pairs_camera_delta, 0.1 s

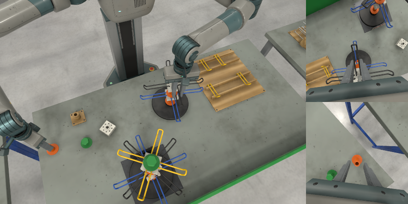R -484 193 876, -1 48 88, -88 -42 21, 52. L 106 -35 859, 0 52 85, -99 13 -9, 21. Base. Camera 944, 1 -47 -88

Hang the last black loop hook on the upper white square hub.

R: position x=+0 y=+0 z=+0 | L: position x=+0 y=+3 z=+5 rotation rx=-0.3 ry=+0.0 rz=+0.1 grip=-21 | base forward=+0 left=+0 turn_left=+0.0
